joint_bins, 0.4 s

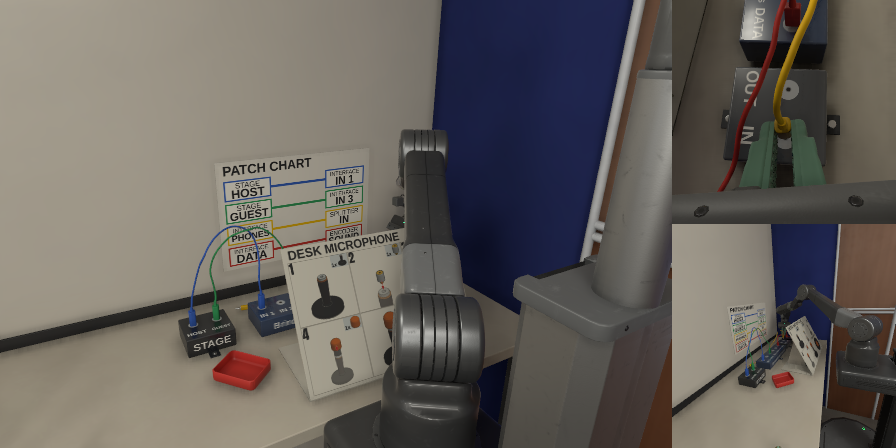R joints 34 71 34 28 101 -133, 607 -314 95, -8 61 -79, 99 14 1, 11. Torso joints 539. Base. Camera -358 388 631, 83 -45 -34, -48 -88 1

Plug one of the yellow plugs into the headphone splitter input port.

129 129 128 129 127 126 1 128 128 128 128
